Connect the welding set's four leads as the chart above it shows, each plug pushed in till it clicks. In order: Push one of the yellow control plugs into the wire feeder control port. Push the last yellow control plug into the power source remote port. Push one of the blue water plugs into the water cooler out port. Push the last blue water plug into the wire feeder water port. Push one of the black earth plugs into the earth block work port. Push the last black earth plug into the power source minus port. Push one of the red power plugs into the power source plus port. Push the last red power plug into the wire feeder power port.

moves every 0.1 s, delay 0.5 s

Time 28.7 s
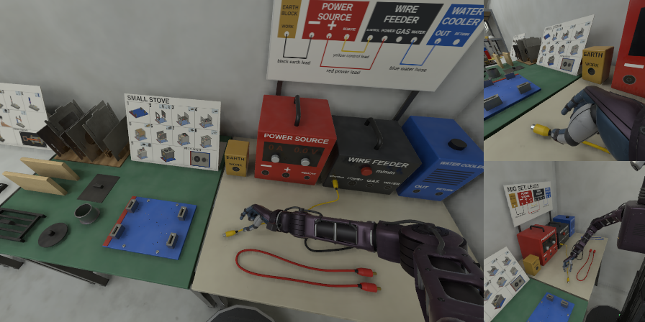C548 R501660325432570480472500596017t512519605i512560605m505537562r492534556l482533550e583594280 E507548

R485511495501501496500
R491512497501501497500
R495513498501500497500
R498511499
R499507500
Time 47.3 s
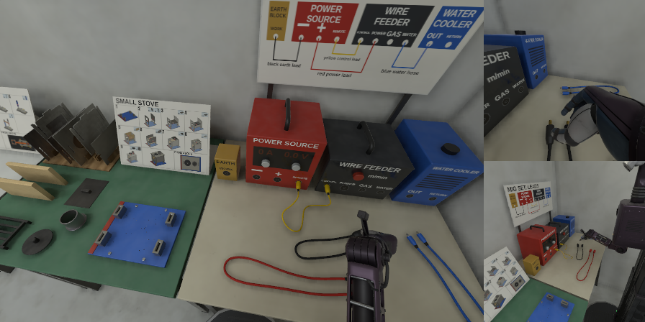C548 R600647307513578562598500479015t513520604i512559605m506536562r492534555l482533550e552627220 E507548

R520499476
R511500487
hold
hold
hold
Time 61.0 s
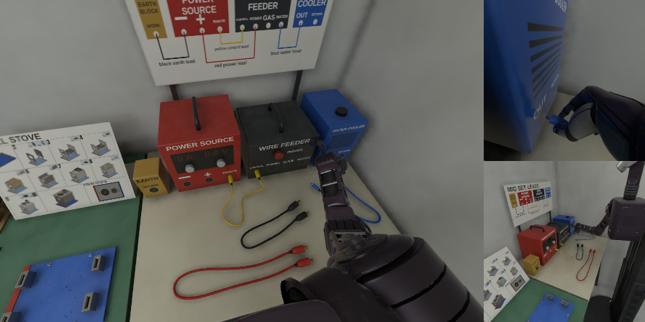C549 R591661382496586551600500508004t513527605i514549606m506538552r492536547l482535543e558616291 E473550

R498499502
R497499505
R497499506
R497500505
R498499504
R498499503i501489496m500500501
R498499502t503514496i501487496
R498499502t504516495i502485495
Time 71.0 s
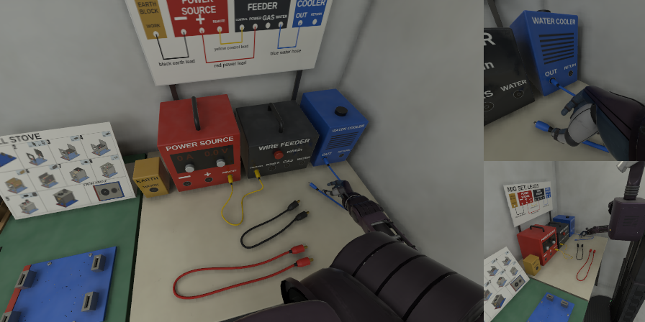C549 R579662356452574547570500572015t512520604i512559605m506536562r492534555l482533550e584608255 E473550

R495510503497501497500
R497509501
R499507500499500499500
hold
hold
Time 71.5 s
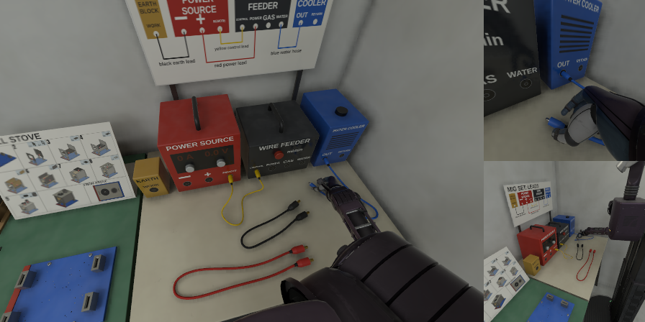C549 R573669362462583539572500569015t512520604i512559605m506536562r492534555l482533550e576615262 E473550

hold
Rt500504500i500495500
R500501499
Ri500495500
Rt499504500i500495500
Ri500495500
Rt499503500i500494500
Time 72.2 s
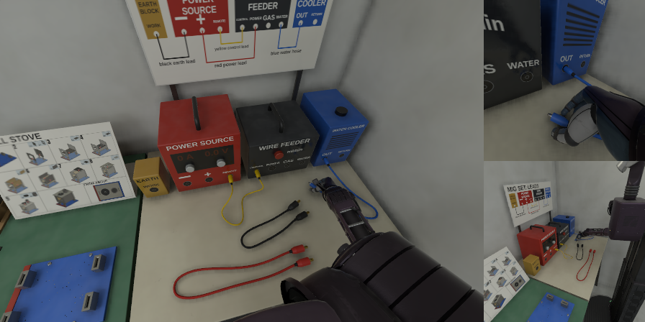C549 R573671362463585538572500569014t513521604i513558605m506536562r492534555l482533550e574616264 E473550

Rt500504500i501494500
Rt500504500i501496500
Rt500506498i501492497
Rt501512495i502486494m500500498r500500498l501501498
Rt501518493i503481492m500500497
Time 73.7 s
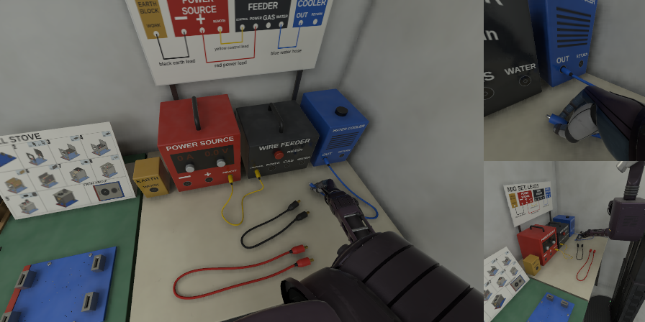C549 R573671362454574548572500569003t513527604i513549605m506536556r492534551l482534546e575616261 E473550

R499495500
R499487500t501509498i501491497m500501499r499501499
R497479499500502500500
R495474497499506499500
R494476495497511498500t501509497r500501499
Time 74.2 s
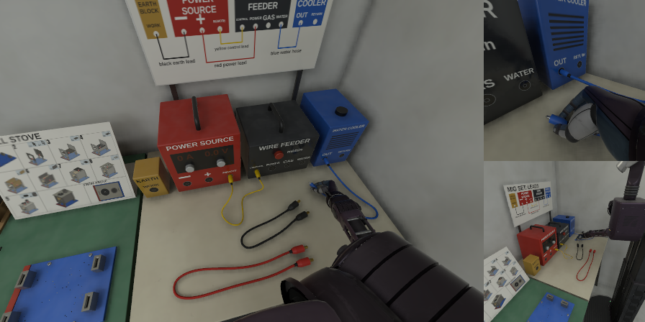C549 R574671362451571551572500569004t513527604i513550606m506537554r492535548l482535544e576615261 E473550

R494485494496515497500t502511496i502489496
R494492496495516496500t501513496i502487495
R492495499495517496500t502514495i503485494e463516506
R491497505495517497500t502516494i503484493e463513515
R489499512495517498500t502518493i503482492e465510524
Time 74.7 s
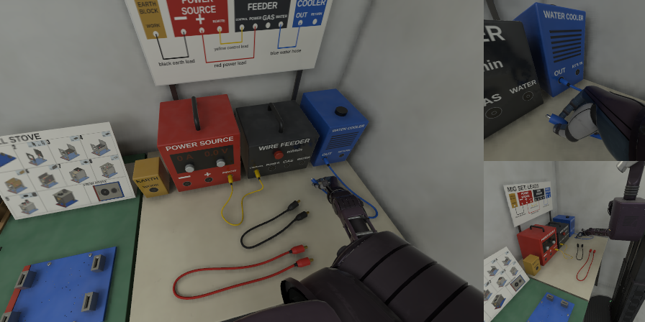C549 R572661361457573553578501562004t513527605i513550606m506538553r491536547l482535543e571618256 E473550

R487501519495515498500t503519493i503481492e476504531
R488504526496511498500e483500536
R491504527498507499500e486497533
R493504522499504500500t502517494i503483493e489497526
R495502513t502519493i503482492e494497516
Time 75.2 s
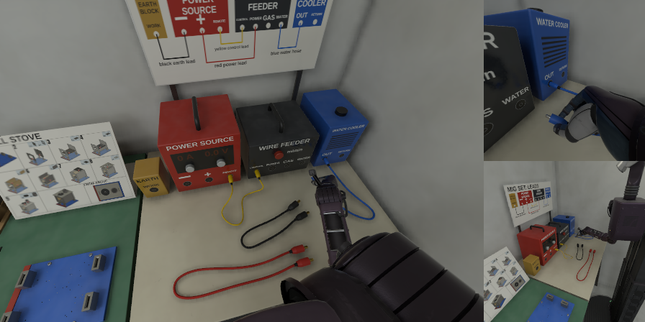C549 R570658362478580556593501536004t513528604i514549605m506538553r491536547l482535543e552626260 E473550

Rt502516494i503484494e498499507
R499499500t502510497i500490496l500500499
Rt504507498
Rt505508498i498491497
hold
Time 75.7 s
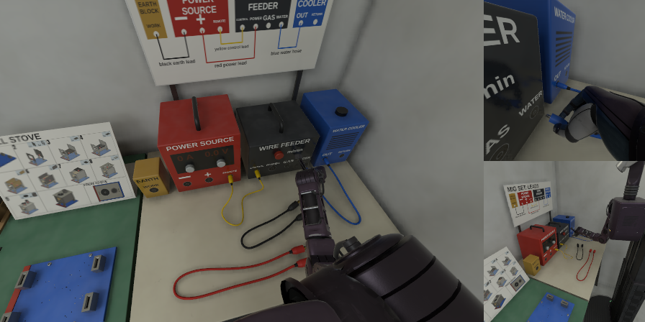C549 R566661373486582555597501524004t513528604i515549605m506538553r491536547l482535543e545626274 E473550

Ri501492497
hold
hold
R500499499
Rt500508498
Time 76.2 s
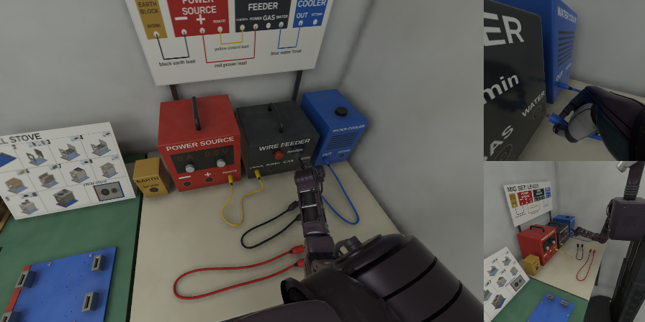C549 R566661374486582555597501524004t514527604i513550606m506538553r491536547l481535542e545626275 E473550

hold
hold
R498502503496500498500
R498504506493499498500
R498503508495499499500
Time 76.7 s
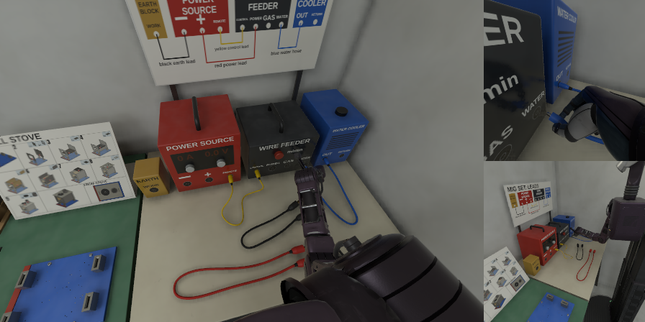C549 R566661373486582555597501524004t515527604i513550605m506538553r491536547l481535542e545626275 E473550

R498501507498499499500
R497499504
R498499501
hold
hold
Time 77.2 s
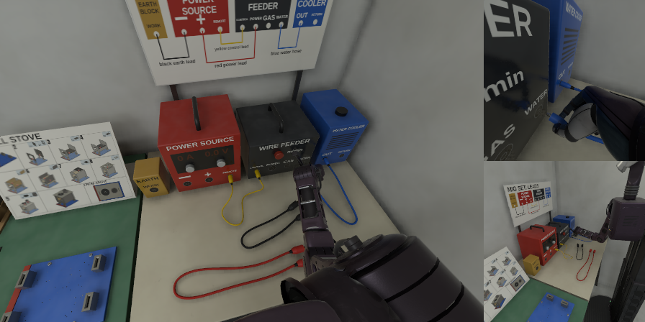C549 R566662375487586550597500525005t514527604i513550605m506538553r491536547l481535542e545624279 E473550

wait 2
Rt499509497i501492498
hold
R498499502
R497500504
R497500505t502507498i502490497
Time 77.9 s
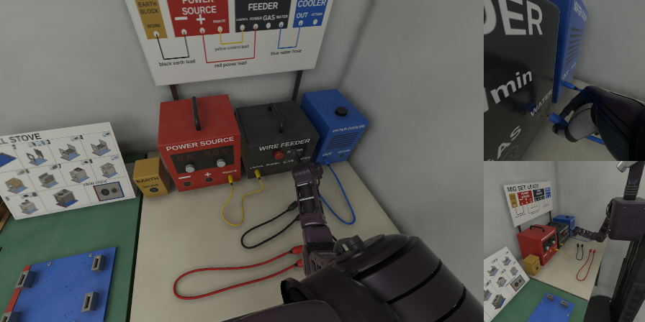C549 R566662377487586549597500526005t514527604i513550605m506538553r491536547l481535542e545624280 E473550

R498500505
R499500504
R498500503
R498499503500500500500t501510497i501488496
Rt502512496i502487495
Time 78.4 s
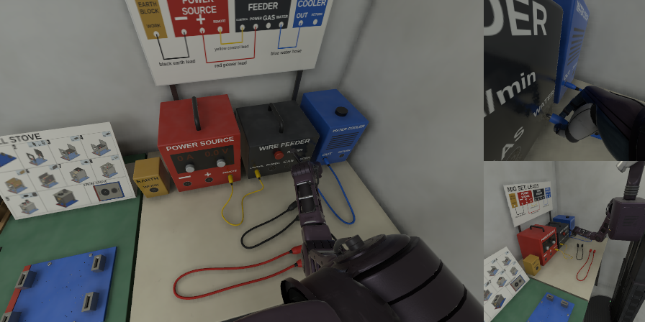C549 R565662378487586549597500526004t512528604i513551606m506538553r491536547l481535542e544624282 E473550

Rt503514495i503485494
Rt503515495i503483493
R498499501t503518494i503480492
R499499498
R500500495
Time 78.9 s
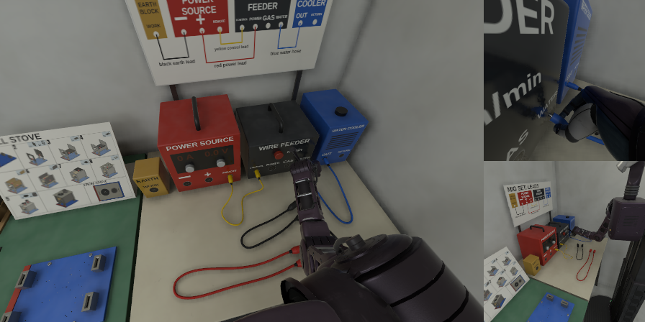C549 R565663380487586549597500525004t512528604i513550606m506538553r491536547l481535542e544623284 E473550

R500499493t502516494i500479491
R500499492
hold
Rt503511496i498484493
Rt505506498i497490496
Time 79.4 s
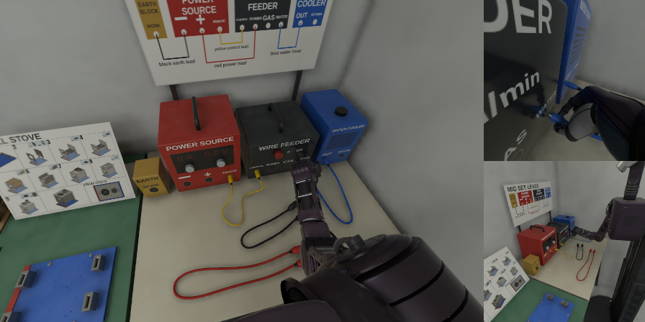C549 R565663379487586549597500525002t514530604i518551606m506538553r491536547l481535542e544623282 E473550

hold
Rt504509498i501493498
Rt501509497
hold
hold
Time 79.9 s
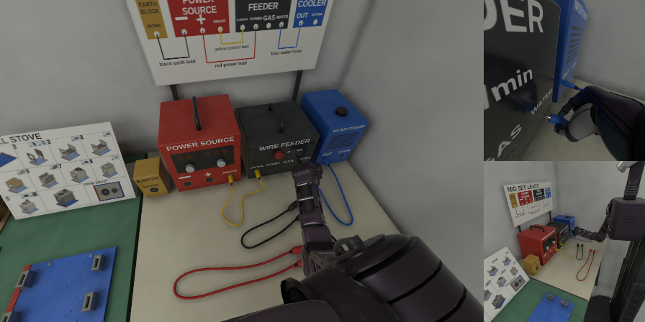C549 R565663377487586549597500526004t513527604i513549605m506538553r491536547l481535542e544624281 E473550

R499499499500497499500
R499499500500494498500
R499498502500495499500t499508498i501491497
R498498504501496499500
R498499505
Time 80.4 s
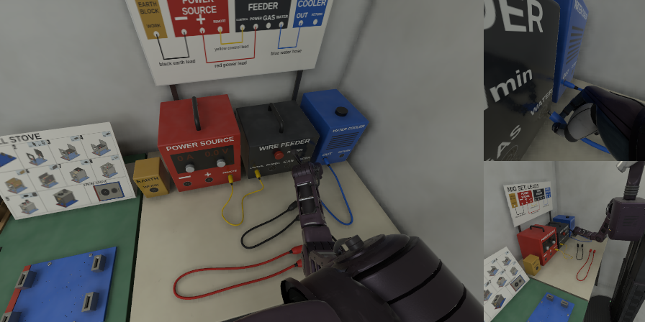C549 R566663377487586549597500526004t516527604i513550606m506538553r491536547l481535542e544624281 E473550

R498500504
R498499504
R498499503
Rt501509498i502490497
Rt502511497i502488496
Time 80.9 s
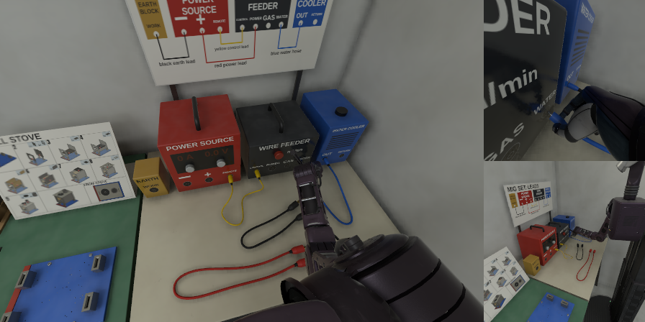C549 R565663378485586549594498533004t514527604i513550606m506538553r491536547l481535542e546624281 E473550

Rt502513496i503486495
Rt502514495i503484494
Rt503519493i504480491
R498495500504500501500t503521491i504476489
R497492499508500502500t503522491i505476489
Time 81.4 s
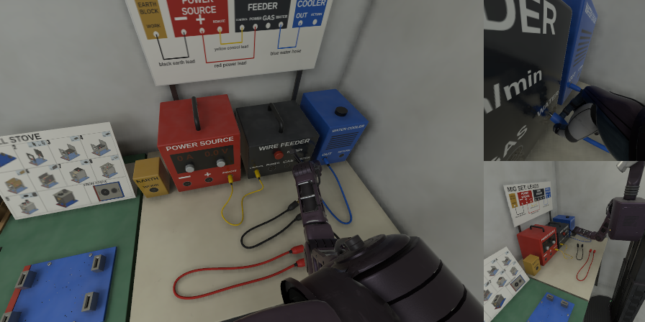C549 R565663380485586548594498533004t514528604i513550606m506538553r491536547l481535542e546623282 E473550

R497493500506501502500
R497496502
R497497504501503502500e500498505
R497497505501504502500
R496497506500505502500
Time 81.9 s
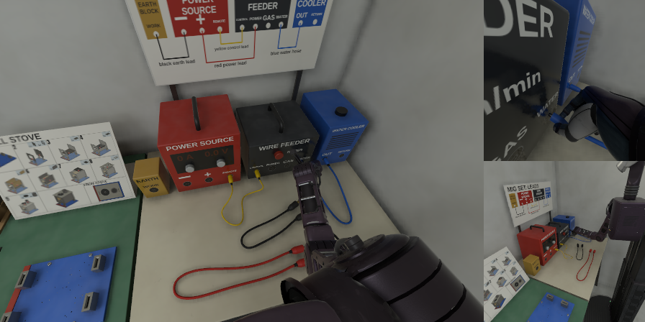C549 R565661379484584553595497532003t514529604i513550606m506538553r491536547l481535542e546624280 E473550

R496498506500505502500
R496498506
hold
R496498504501500501500
hold
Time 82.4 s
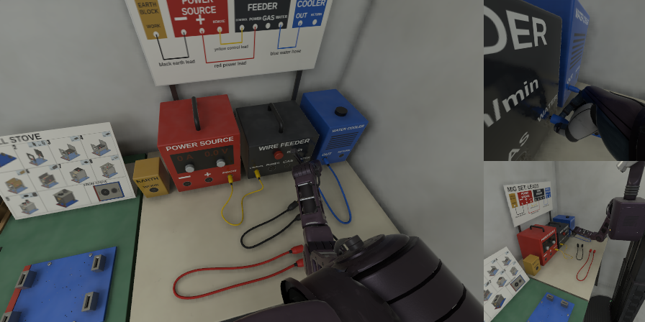C549 R564661380485583554596500526003t512529604i513550606m506538553r491536547l481535542e544624282 E473550

hold
R495498505501502501500t507521491
R494498506500505502500
R494498508500506503500
R494498509500506504500
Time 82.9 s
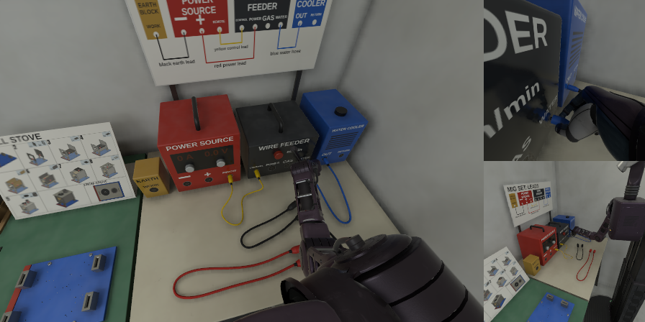C549 R564661381485582555597502524003t511529604i513550606m506538553r491536547l481535542e543623283 E473550

R495497508500507504500
R495497508500506503500t508521492
R495497508501504502500
hold
Rt511520492
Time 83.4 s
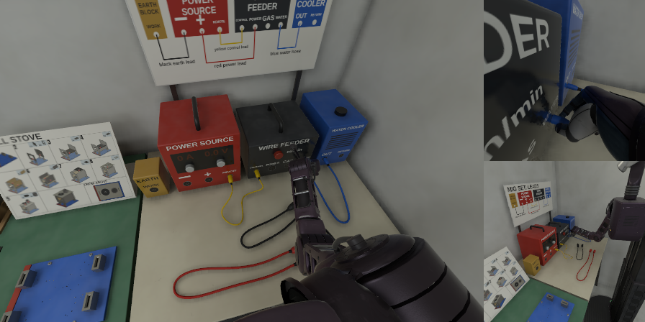C549 R564661382487583555599506515002t510530603i513551606m506538553r491536547l481535542e540623286 E473550

hold
R496498506501499500500
R497499503502495497500
R497500500503491495500t512521491
R498500498502491494500
R498500497502492494500
R498499497502493495500
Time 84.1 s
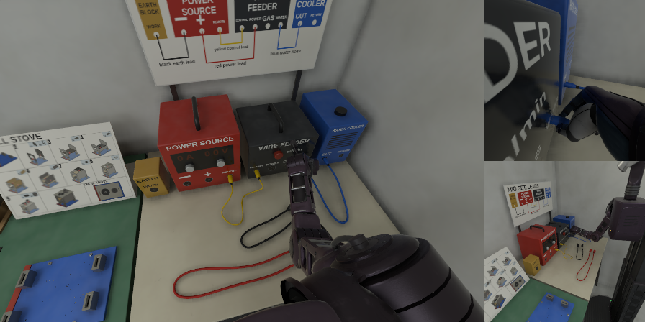C549 R563661383488583555599509509002t509530603i513551606m506538553r491536547l481535542e538622289 E473550

R498499496501495497500t506521491
R499499497501497499500
hold
R499498498
Rt502520491i505475488
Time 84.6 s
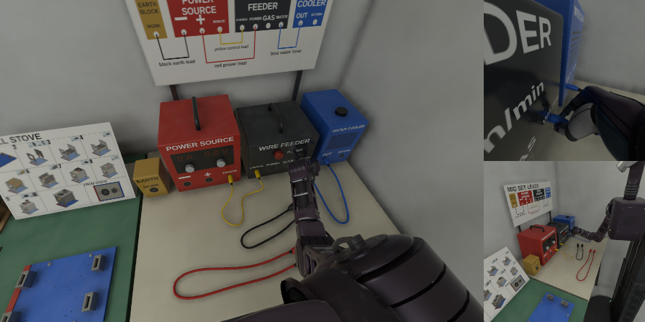C549 R564661380488582556598499522003t515529604i513551606m506538553r491536547l481535542e542624282 E473550

Rt502516494i504481492
Rt501505498i501493498
R498498500t500499500i498501500
R497497501t499497500i493502499
R498496499t500495500i498504499
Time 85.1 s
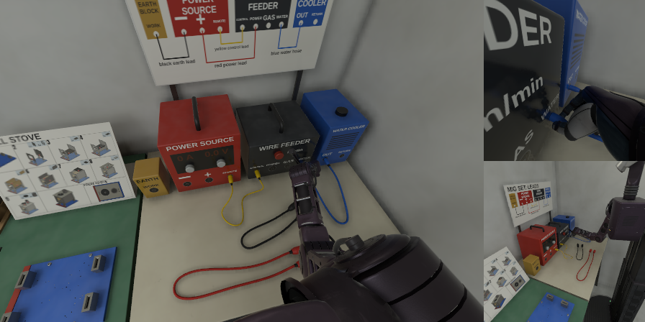C549 R564661380487582556597497526002t517529604i513550606m506538553r491536547l481535542e543624280 E473550

R500490494t498488500i498511498m500499504r500499504l500499503
R501483489t497490501i499511499m500498506r500499503
R503475480500500499500i499506500m500498506r500498505l501498505
R504472473499498497500t498498500m499500505r500499503l501499502e514504477
R500475472496491491500i500498501m499500504l501498503
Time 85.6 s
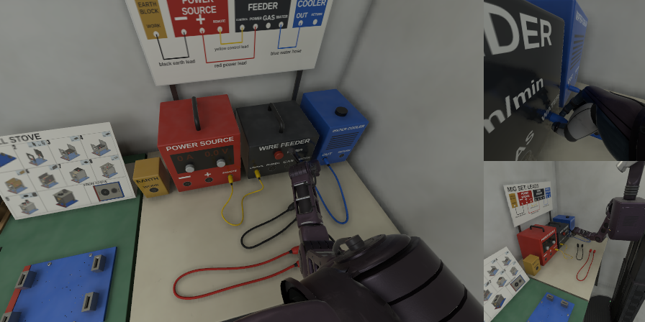C549 R564660380487582556597497526007t517526604i513554606m506538553r491536547l481535542e543624281 E473550

R494480473494483484500t499500500r500500502
R489488478492478480500i500499500
R487494481492477478500r500500502l500500501
R487497484492477477500r500500502
R486499484491476477500
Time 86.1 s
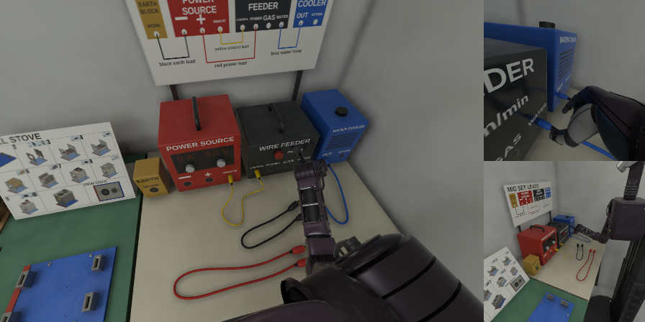C549 R565648370490584553595492531020t514517605i512563606m505536561r492534552l482533547e548626271 E473550

R487501483491475477500l500501501e532487489
R488502482491476477500e533485491
R487504483491476478500
R486505484491476477500
R486505485492476478500
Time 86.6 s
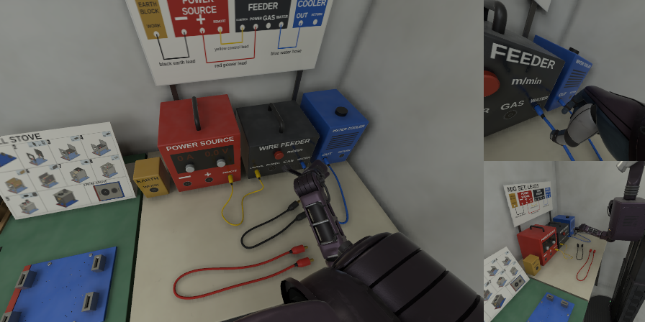C549 R559645359507592539565467569020t513517605i512562606m505536562r492534555l482532549e561623261 E473550

R486505484491476478500
R486507483491476477500
R486508484491477477500
R487510484492477478500e517484511
R488512484492478480500e515485511
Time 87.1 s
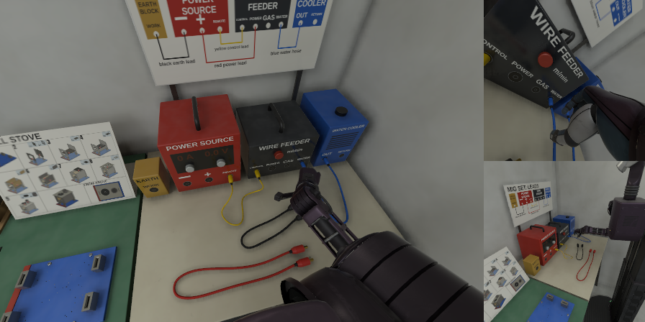C549 R553647350531590532512463592020t513517605i512562606m505536562r492534555l482533550e576615258 E473550

R489513486492481482500e510489510
R491514489494484485500e505494509
R494517494496489489500e501498506
R496518498497493493500
R498511500
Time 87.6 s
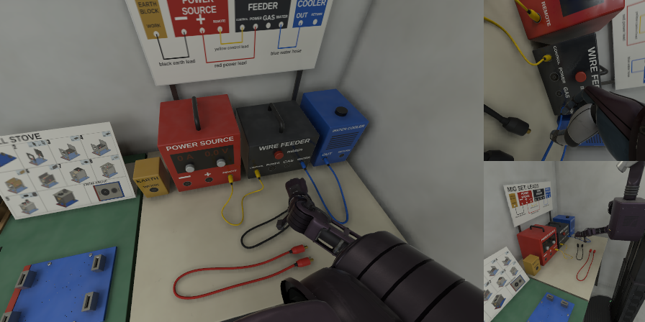C549 R547651341552577537459484590020t513517605i512562606m505536562r492534555l482533550e585607262 E473550

R499504499499499499500
R499500499
hold
hold
hold
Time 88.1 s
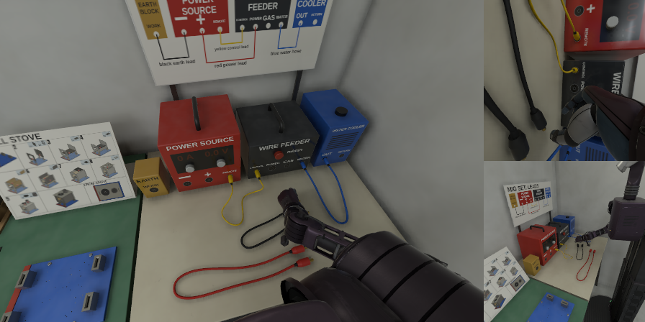C549 R545659339558570541442500582020t513517605i512562606m505536562r492534555l482533550e585607265 E473550

hold
hold
R499500501
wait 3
R501507501
R504514503500501500500
R505516504
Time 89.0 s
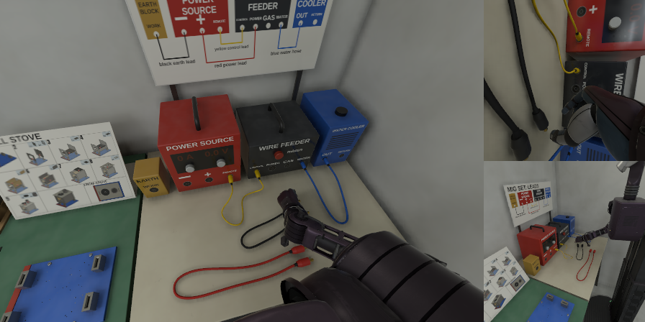C549 R545659339558570541442500581020t513517605i512562606m505536562r492534555l482533550e585607265 E473550

R504516504
R502514502
R500512500
R499509499
R499507499
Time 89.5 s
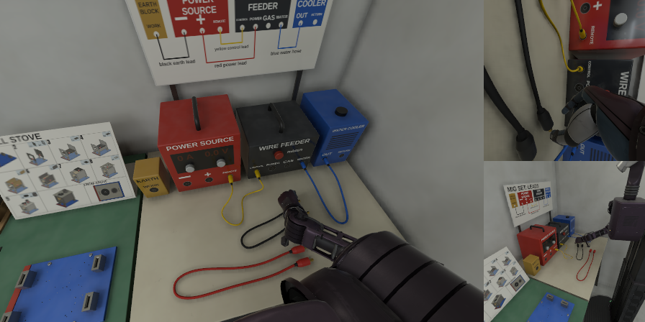C549 R546664340558570541443500582020t513517605i512562606m505536562r492534555l482533550e584608265 E473550

hold
hold
hold
Rt499506500i500494500
R500500500
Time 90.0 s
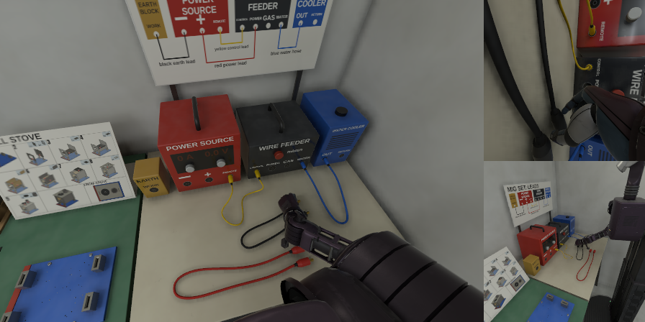C549 R547670340558570541443500582020t513517605i512562606m505536562r492534555l482533550e582610264 E473550

Rt500506500i500494500
Rt500505500i500493500
Rt500505500i500493500
Rt500502499i500497499
Rt501508497i502492497
Rt502515495i503485495m500500498r500500497l501500498
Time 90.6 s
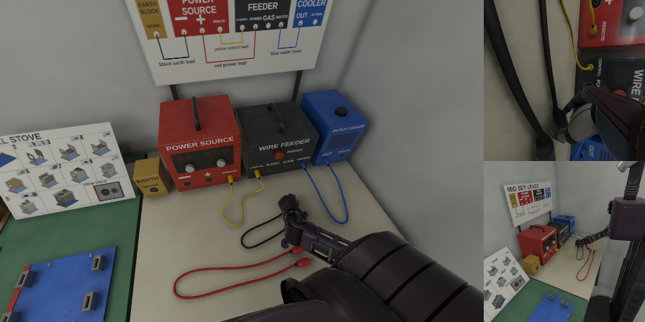C549 R547670340558570541443500582012t512522605i512557606m505536562r492534555l482533550e582610264 E473550

Rt502520494i503482494
Rt502519494m500500497
Rt502518494m500500497r500500498l500500498
Rr500500498
Rm500500497r500500498l500500498
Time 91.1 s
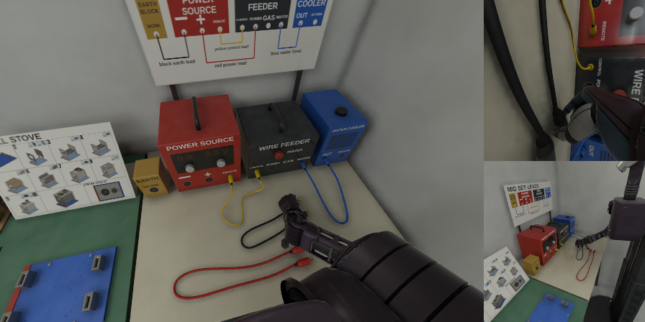C549 R547670340558570541443500582009t513524604i513554605m505536562r492534555l482533549e582610264 E473550

hold
Rm500500497r500500498l501501498
hold
hold
Ri503482493m500501498r500501498l500500498
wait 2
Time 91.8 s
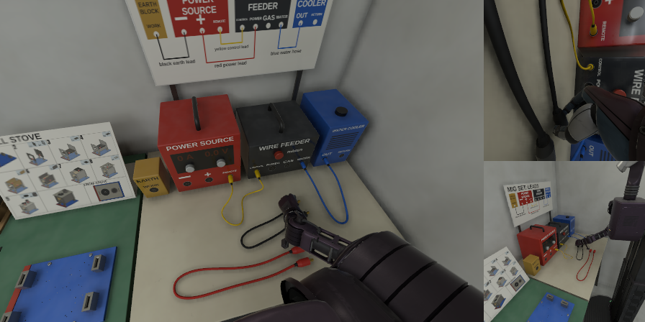C549 R547670340558570541443500582008t513525604i513554606m505536555r492534550l482534545e582610264 E473550

R498490500
R495480500
R484474499500497501500r499501499l500501500
R470475497499493501500
R457483493499489501500
R451492491498487501500e488508510
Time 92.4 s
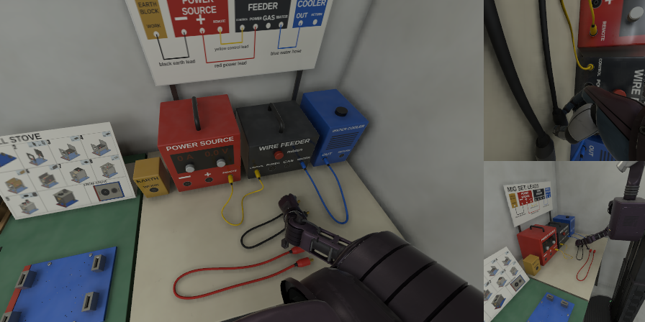C549 R547670340558570541443500582009t513525604i514554605m505537553r492535548l482534543e582610264 E473550

R448496492498486501500e484510512
R446497493498485502500e481512512
R446497493498485502500e479513512
R445497493498485502500t503518494r500501500
R446497494498486502500
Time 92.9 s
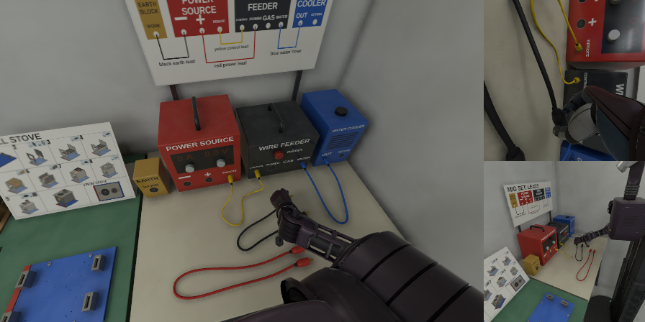C549 R533659339552572546433500575009t513525604i514554605m505537553r491536547l482535543e580611267 E473550

R446497495498485501500
R446496493498485501500
R446497492498486502500
R447499492498487502500
R447500492498487501500
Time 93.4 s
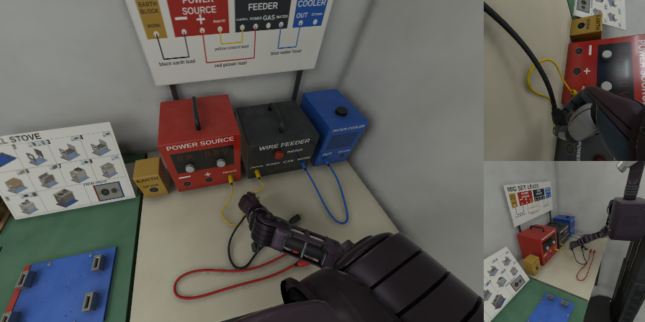C549 R504658335536575556416500554009t513525604i514554605m505537553r491536547l482535543e568618274 E473550

R447502493498487500500
R446504494497487500500
R446503493497487501500
R446500492498487501500
R446500492498488501500
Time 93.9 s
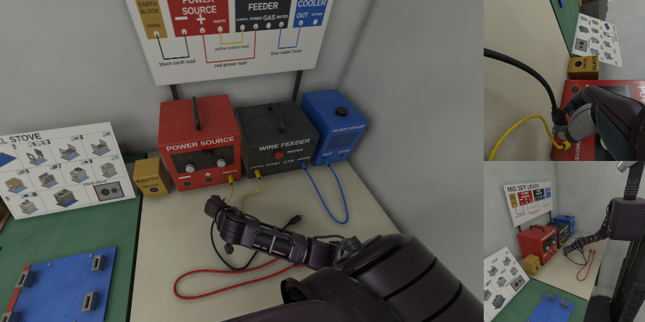C549 R475657332520577560405500531009t513525604i514554605m505537553r491536547l482535543e550623281 E473550

R446502492498488501500
R444502494498487501500
R446501498498487500500t504518494i501483494
R457503509497488500500
R472504520497489500500
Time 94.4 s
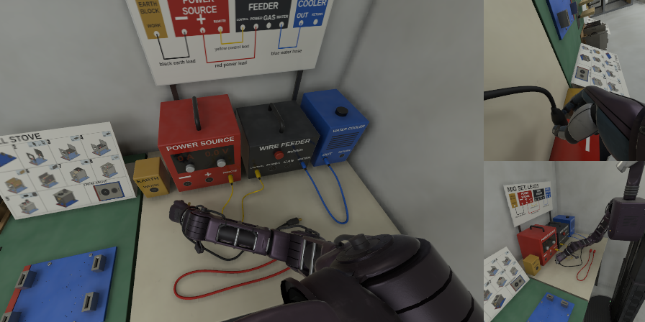C549 R446658329505579560400501508009t513524604i514554605m505537553r491536547l482535543e529622288 E473550

R487504524498492501500
R496504521499495501500
R500503511t500518494
R500500503
hold
